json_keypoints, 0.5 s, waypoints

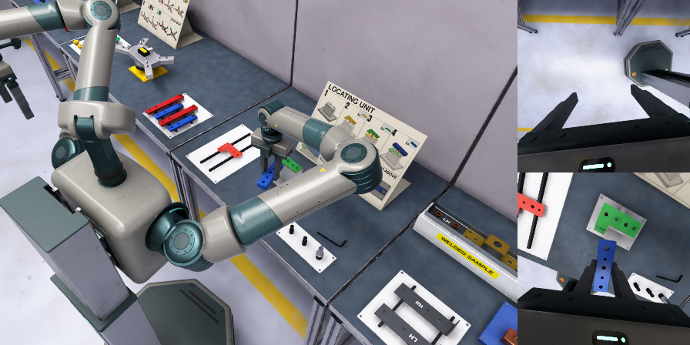R 504 -147 118, 0 0 -100, 14 -99 0, 36. L 79 571 316, 0 0 -100, 0 -100 0, 128. Base. Camera -199 -664 1069, 53 43 -73, 63 -78 0
{"right": {"points": [504.9, -147.2, 238.4, 500.4, -119.0, 118.5, 508.2, -174.4, 118.3]}, "left": {"points": [78.8, 571.1, 435.9, 78.5, 497.0, 316.0, 78.5, 645.0, 315.8]}, "base": [0.0, 0.0, 0.000]}

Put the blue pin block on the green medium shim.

{"right": {"points": [549.5, -156.6, 278.7, 567.0, -140.9, 158.8, 533.0, -171.1, 158.6]}, "left": {"points": [78.3, 571.2, 435.5, 78.1, 497.1, 315.6, 78.1, 645.1, 315.4]}}
